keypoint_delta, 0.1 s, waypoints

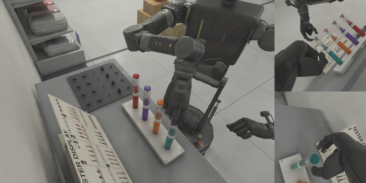R 149 484 361, -1 100 0, -29 0 -96, 46, tips 15 16 125, 24 77 126, 7 77 125, -10 40 66, -21 39 60. L 386 624 371, -79 61 -10, 62 77 -15, 0, tips 35 -65 102, 21 -42 64, 6 -40 64, -10 -38 59, -22 -37 55. Base. Camera 741, 1 72 70, 100 -2 0

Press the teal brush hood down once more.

R499505500501500496504500505t500500500i500500500m500500500r500500500l499500499 L500499500501502501501502500t500500499m500500500r500500500l500500500 B500500500
